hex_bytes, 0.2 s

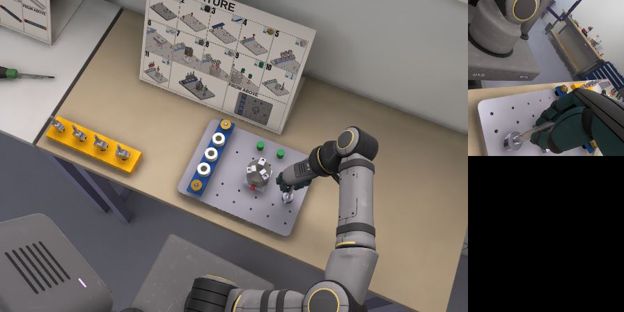R 139 1019 336, 0 100 0, -100 0 -8, 6, tips 13 30 105, 18 50 105, 4 46 106. Base. Camera 1126, 1 93 38, 100 -1 0

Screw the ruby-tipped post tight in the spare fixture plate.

803802806812802A87FFF80F8657D17F57BE7EB7FF7E77F7800800800
